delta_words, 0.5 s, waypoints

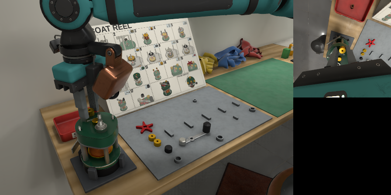R -136 272 431, 0 100 0, 46 0 89, 26. Camera 409, -1 49 87, 100 2 0

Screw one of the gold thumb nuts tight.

R up 1 cw 2 close 12
